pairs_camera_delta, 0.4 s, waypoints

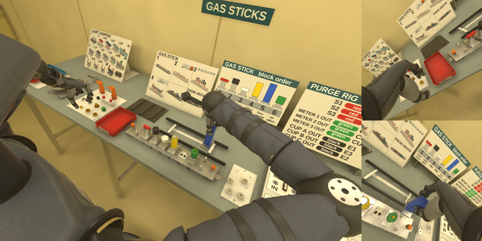R 122 36 691, -7 74 66, 51 -54 66, 24, tips 15 27 124, 23 66 125, 7 66 125, -10 42 56, -22 41 51. L -436 -80 772, -8 75 66, -51 54 -67, 43, tips 15 -18 125, 23 -76 126, 6 -75 125, -10 -40 66, -21 -39 59. Base. Camera 1520, 8 -75 -66

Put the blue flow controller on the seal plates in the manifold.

R: position x=-80 y=-11 z=-5 rotation rx=-0.2 ry=-0.2 rz=+0.0 grip=-15 thumb thumb_x=+3 thumb_y=+26 thumb_z=-10 index index_x=-2 index_y=-14 index_z=-4 middle middle_x=-1 middle_y=-15 middle_z=-6 ring ring_x=+0 ring_y=+0 ring_z=+0 little little_x=+1 little_y=-1 little_z=+1 | L: position x=+0 y=+0 z=+0 thumb thumb_x=-1 thumb_y=-1 thumb_z=+0 index index_x=+0 index_y=+0 index_z=+0 little little_x=+0 little_y=+0 little_z=+0 | base forward=+0 left=+0 turn_left=+0.0
